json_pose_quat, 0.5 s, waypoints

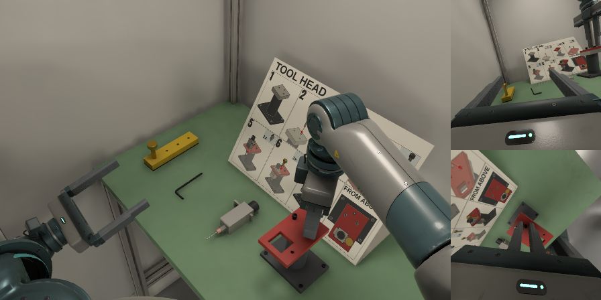R 527 -313 151, -1 0 -100, -96 -28 1, 17. L 421 87 98, 93 -28 23, -27 -96 -10, 128. Base. Camera 58 -461 788, 58 44 -69, 60 -80 0
{"right": {"position": [0.527, -0.313, 0.151], "rotation": [0.004, 0.800, -0.600, -0.002], "gripper": 0.017}, "left": {"position": [0.421, 0.087, 0.098], "rotation": [0.077, 0.608, -0.120, 0.781], "gripper": 0.128}, "base": [0.000, 0.000, 0.000]}

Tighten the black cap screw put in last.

{"right": {"position": [0.528, -0.312, 0.155], "rotation": [0.003, 1.000, 0.003, -0.003]}, "left": {"position": [0.421, 0.086, 0.099]}}
